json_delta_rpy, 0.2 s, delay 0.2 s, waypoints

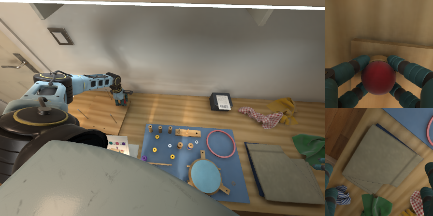R 378 -440 322, 0 0 -100, 50 87 1, 112, tips 19 -66 131, 19 66 131, -19 66 131, -19 -66 131. L 420 514 43, 0 1 -100, -91 -42 0, 19, tips 19 17 129, 19 -18 130, -19 -16 130, -19 16 130. Base. Head 29 57. Camera 114 33 749, 47 26 -84, 48 -88 0

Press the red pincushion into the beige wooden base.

{"right": {"position": {"x": 0.2, "y": 0.5, "z": 0.2}, "rotation": {"roll": 0.1, "pitch": 0.1, "yaw": 0.1}, "index": {"index_x": 0.0, "index_y": -0.1, "index_z": 0.0}, "middle": {"middle_x": 0.0, "middle_y": -0.1, "middle_z": 0.0}, "ring": {"ring_x": 0.0, "ring_y": 0.1, "ring_z": 0.0}}, "left": {"position": {"x": 0.2, "y": -0.4, "z": -4.1}, "rotation": {"roll": -0.2, "pitch": 0.2, "yaw": 0.0}, "grip": 0.02, "thumb": {"thumb_x": -2.3, "thumb_y": -15.1, "thumb_z": -6.0}, "index": {"index_x": 5.0, "index_y": 29.0, "index_z": -15.0}, "middle": {"middle_x": 4.0, "middle_y": 31.5, "middle_z": -18.1}, "ring": {"ring_x": 4.0, "ring_y": -33.8, "ring_z": -22.7}}, "base": {"forward": 0.5, "left": -0.1, "turn_left": 0.0}, "head": {"pan": 0.0, "tilt": -0.1}}
